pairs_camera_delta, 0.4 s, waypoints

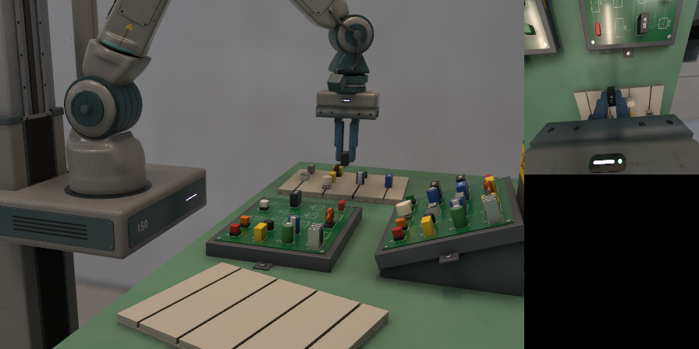R 160 -38 1112, -1 97 25, -95 -8 30, 13. Camera 327, 1 -97 -24

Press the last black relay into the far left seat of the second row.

position x=-54 y=+26 z=-84 rotation rx=+0.1 ry=+1.4 rz=+0.7 grip=-12
